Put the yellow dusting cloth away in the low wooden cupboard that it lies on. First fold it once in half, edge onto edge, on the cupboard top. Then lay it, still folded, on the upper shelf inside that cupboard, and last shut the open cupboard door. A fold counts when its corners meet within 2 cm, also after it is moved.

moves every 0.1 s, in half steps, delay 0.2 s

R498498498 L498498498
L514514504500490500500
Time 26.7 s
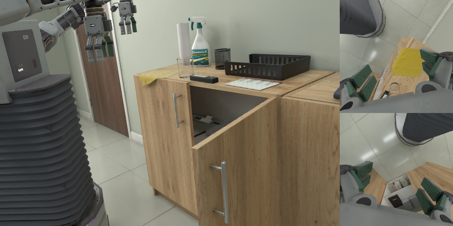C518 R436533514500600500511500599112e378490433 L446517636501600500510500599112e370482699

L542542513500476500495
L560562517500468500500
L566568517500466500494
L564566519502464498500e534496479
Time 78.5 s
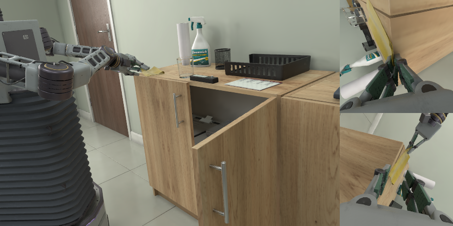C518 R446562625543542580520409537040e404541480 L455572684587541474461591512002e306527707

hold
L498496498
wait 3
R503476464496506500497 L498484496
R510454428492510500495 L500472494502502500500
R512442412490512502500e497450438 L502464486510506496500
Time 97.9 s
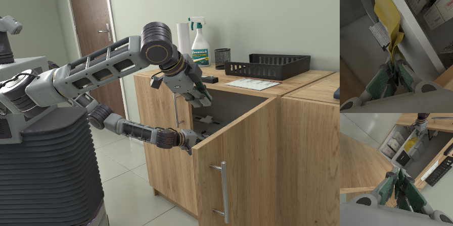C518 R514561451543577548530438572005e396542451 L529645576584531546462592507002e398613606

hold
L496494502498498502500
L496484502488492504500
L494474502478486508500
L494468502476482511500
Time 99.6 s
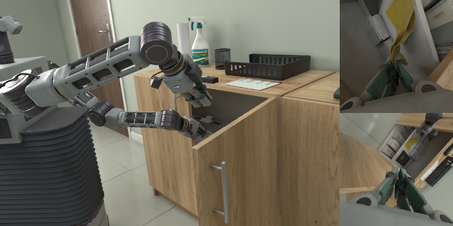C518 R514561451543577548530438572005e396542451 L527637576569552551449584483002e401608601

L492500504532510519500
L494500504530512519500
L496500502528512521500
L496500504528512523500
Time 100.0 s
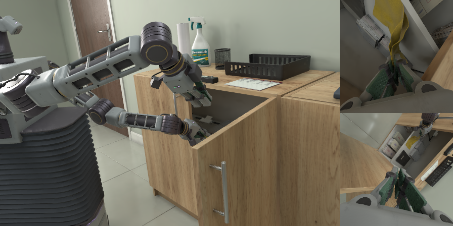C518 R515561451543577548530438572005e396542451 L526638577566547558437577509002e403604599

L496500502528514523500
L498502504526514523500
L500502504524514523500
L498502504524516523500
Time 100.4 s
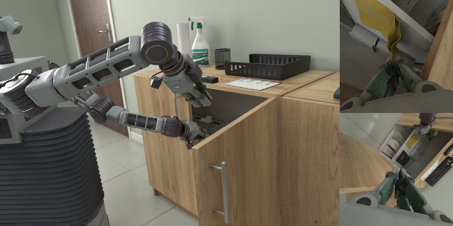C518 R515561451543577548530438572005e396542451 L526639577564546561428564528002e404602597

L498502504526516523500
L498502506526516523500
L498504504523516525500
L498506504521516524500
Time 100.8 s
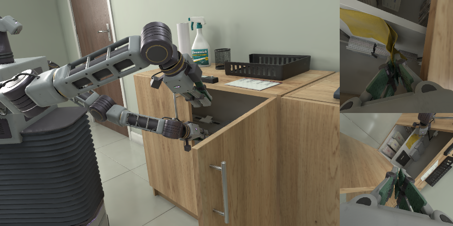C518 R515561451543577548530438572005e396542451 L526640578563545563423544546002e405600596

L498506504524518523500
L496508504524518523500
L496510504523518525500
L498506504522516522500
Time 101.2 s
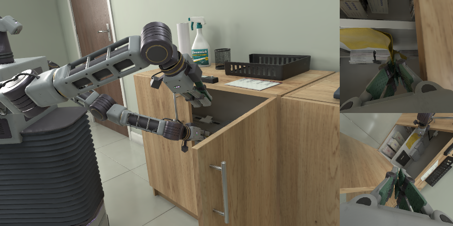C518 R515561451543577548530438572005e396542451 L526643578563545563425518563002e406599596

L498502504514510512500
L498498502504504504500
hold
hold
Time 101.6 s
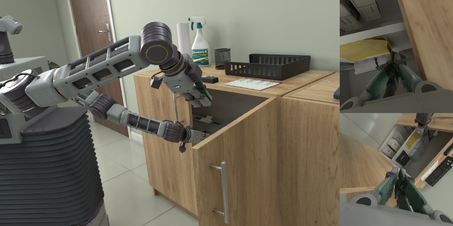C518 R515561451543577548530438572005e396542451 L527644578563545563429503570002e406598595

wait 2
L494494502
hold
L494496504
hold
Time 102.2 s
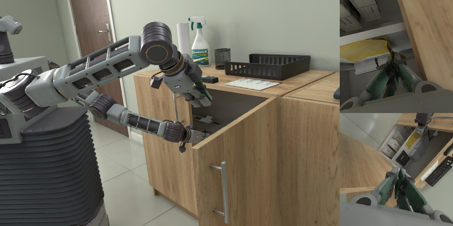C518 R515561451543577548530438572005e396542451 L526644578563546563429503570002e406599596

hold
hold
L496496502500500500512
hold
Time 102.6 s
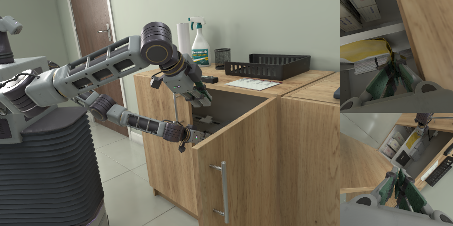C518 R515561451543577548530438572005e396542451 L526644578563546563429503570002e406599596

hold
hold
L496494502
L494492500
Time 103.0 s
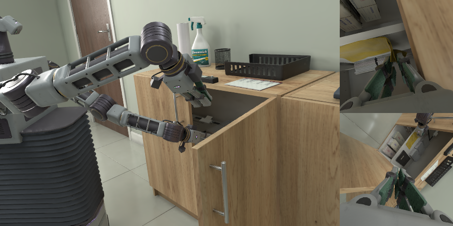C518 R515561451543577548530438572005e396542451 L526644578563546563429503570014e406599596

L488490494
L482486488
L478482484e498502502
L474478479e498504502
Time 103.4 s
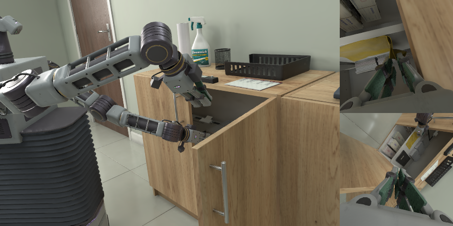C518 R515561451543577548530438572005e396542451 L525643577563546563429503570014e405600596

L472476477
L469476473
L469474473
L469476473
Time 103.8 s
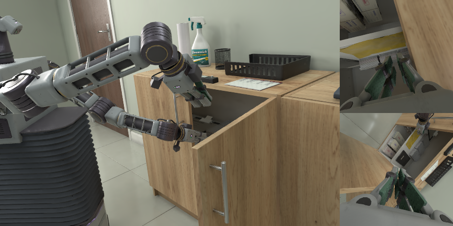C518 R514561451543577548530438572005e396542451 L520639572563546563429503570014e404603598

L473478475
L476480479
L482486486
hold
